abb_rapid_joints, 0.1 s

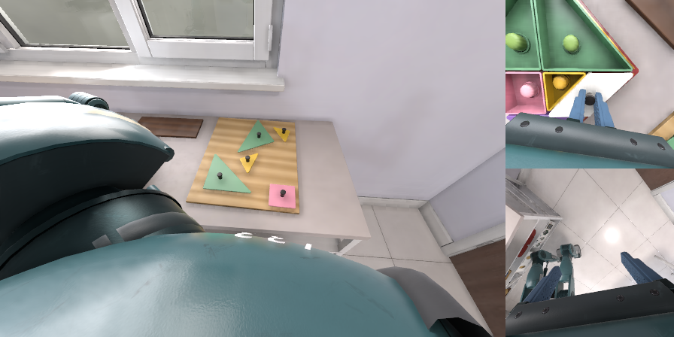R joints 50 91 -20 125 -71 114 -142, 287 -385 310, 0 0 -100, 0 -100 0, 110. L joints 78 123 -105 102 -95 58 -140, 155 649 68, 6 13 -99, 87 -50 -1, 16. Torso joints 341. Base. Head 40 50. Camera 88 50 525, 49 41 -77, 64 -77 0
T_ROB_R: MoveAbsJ [50.2,91.0,-19.9,124.9,-70.9,114.0,-141.6], vmax, fine, tool0;
T_ROB_R: g_MoveTo 110.0;
T_ROB_L: MoveAbsJ [78.0,123.0,-104.8,101.6,-94.7,58.2,-139.7], vmax, fine, tool0;
T_ROB_L: g_MoveTo 16.4;
Set_torso [341.3];
Set_base [0.0,0.0,0.0];
Set_head [39.9,50.0];

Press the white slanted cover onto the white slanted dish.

T_ROB_R: MoveAbsJ [50.1,91.3,-20.0,125.0,-70.9,113.7,-141.8], vmax, fine, tool0;
T_ROB_L: MoveAbsJ [77.9,123.3,-104.5,101.9,-94.3,58.5,-139.9], vmax, fine, tool0;
T_ROB_L: g_MoveTo 0.3;
Set_base [-0.1,0.1,0.0];
